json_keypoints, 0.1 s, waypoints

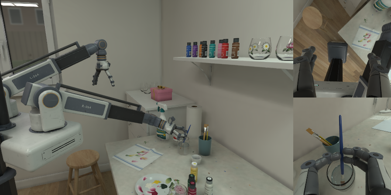R 636 -623 128, 10 -94 -33, -99 -6 -12, 3, tips 0 -11 129, 12 9 130, -12 9 130. L 528 -95 441, 0 0 -100, 0 -100 0, 126, tips 0 75 145, 12 -74 147, -12 -74 147. Camera -465 -911 639, 87 44 -23, 45 -89 -3
{"right": {"points": [624.3, -510.4, 167.0, 647.6, -622.5, 129.3, 624.8, -624.0, 126.6], "thumb": [0.0, -11.1, 128.9], "index": [11.5, 9.0, 130.0], "middle": [-11.5, 8.9, 129.9]}, "left": {"points": [528.5, -95.0, 560.6, 528.4, -167.8, 440.5, 528.3, -21.7, 440.7], "thumb": [0.0, 75.2, 145.4], "index": [11.5, -74.1, 146.5], "middle": [-11.5, -74.1, 146.5]}}

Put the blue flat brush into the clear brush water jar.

{"right": {"points": [625.5, -508.4, 159.3, 647.4, -620.5, 121.2, 627.6, -621.8, 118.8], "thumb": [0.0, -9.7, 127.7], "index": [11.5, 7.2, 129.2], "middle": [-11.5, 7.0, 129.1]}, "left": {"points": [528.0, -94.6, 560.9, 528.0, -167.5, 440.8, 528.0, -21.4, 441.0]}}
